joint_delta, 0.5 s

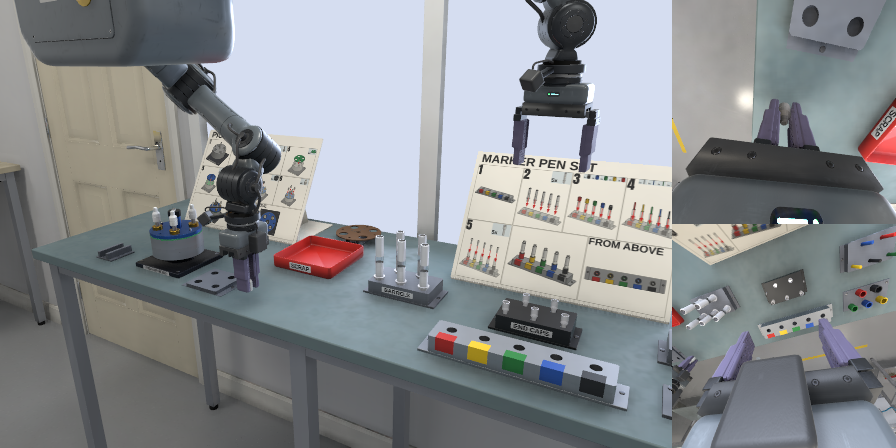R joints -44 121 17 102 -56 15 123, 434 -484 316, 0 0 -100, 0 -100 0, 94. L joints 52 11 -114 100 -65 -42 94, 199 19 45, 0 0 -100, 99 11 0, 17. Torso joints 655. Base. Camera -445 -729 496, 74 59 -32, 62 -79 -2

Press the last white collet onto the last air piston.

R499500500500500499500500 L592671501688471520459483 B500500500
